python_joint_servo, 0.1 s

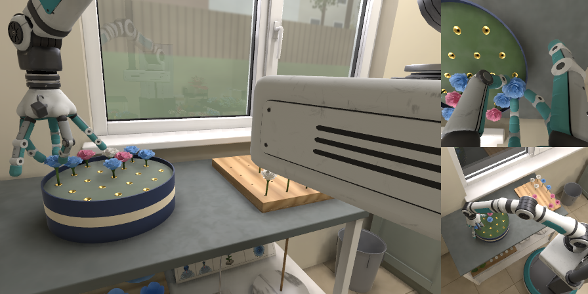R joints -28 60 62 0 57 3, 668 326 155, 0 0 -100, 91 42 0, 38, tips 0 -27 146, 90 -29 145, 16 22 147, -16 22 146, -100 -33 140. Torso joints 767. Base. Camera 8 370 347, 76 -59 -28, -61 -79 3
arm.servo_j([-0.491, 1.053, 1.089, 0.003, 0.999, 0.057])
arm.gripper.move(0.038)
arm.move_thumb(0.000, -0.027, 0.146)
arm.move_index(0.090, -0.029, 0.145)
arm.move_middle(0.016, 0.022, 0.147)
arm.move_ring(-0.016, 0.022, 0.146)
arm.move_little(-0.100, -0.033, 0.140)
torso.move(0.767)
base.move(0.000, 0.000, 0.000)

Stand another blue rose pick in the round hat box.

arm.servo_j([-0.491, 1.059, 1.086, 0.002, 0.996, 0.057])
arm.gripper.move(0.023)
arm.move_thumb(0.000, -0.021, 0.144)
arm.move_index(0.091, -0.029, 0.145)
arm.move_middle(0.013, 0.016, 0.144)
arm.move_ring(-0.014, 0.019, 0.145)
arm.move_little(-0.101, -0.033, 0.140)
